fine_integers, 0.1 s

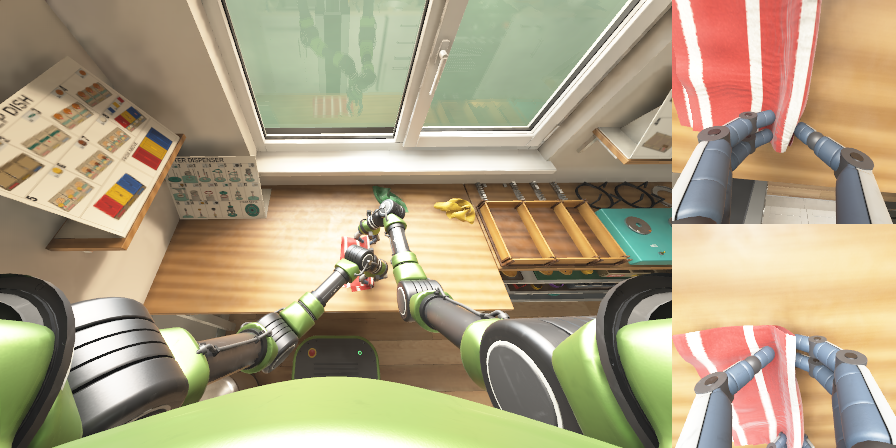R 572 -139 809, 0 -2 -100, 4 -100 2, 17, tips 0 -19 144, 12 16 146, -12 15 146. L 395 -145 808, -1 1 -100, 4 -100 -1, 20, tips 0 19 144, 12 -18 146, -12 -19 146. Base. Head 0 58. Camera 103 -1 1708, 53 0 -85, 0 -100 0
57189,-13874,80948,31211,558,53,1730,0,-1898,14419,1151,1569,14615,-1151,1516,14595,39476,-14458,80780,-31302,-576,78,2048,0,1911,14419,1152,-1778,14601,-1151,-1914,14559,0,0,0,-13,10129

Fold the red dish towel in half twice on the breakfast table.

57179,-16134,80956,31193,555,24,4317,0,-2998,14519,1152,2869,14615,-1151,2916,14595,39565,-16921,80709,-31325,-568,51,4339,0,3011,14519,1152,-2878,14601,-1151,-2914,14659,5,-15,-2,-11,10128
